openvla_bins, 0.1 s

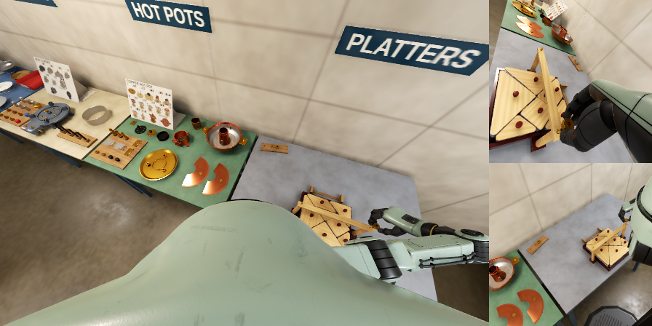R 590 279 723, 0 54 84, -46 -75 47, 19, tips 20 37 149, 31 75 150, 8 74 149, -13 51 67. Base. Camera 1789, 0 -54 -84

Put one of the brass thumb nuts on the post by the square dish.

129 129 129 128 128 128 8 127 128 128 128 128 128 128 128 128 128 128 128 128 128 128
